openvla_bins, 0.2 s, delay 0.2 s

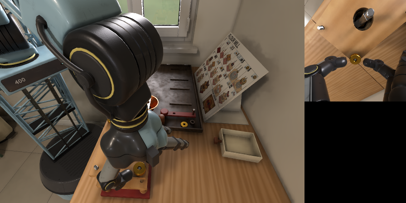R -31 159 350, 3 75 66, 78 -43 46, 39, tips 0 -32 158, 30 122 159, 0 30 160, -30 125 157. Camera 1364, -3 -75 -66

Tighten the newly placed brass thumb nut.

128 130 130 128 128 128 65 128 128 128 128 128 128 128 128 128 128 128 128
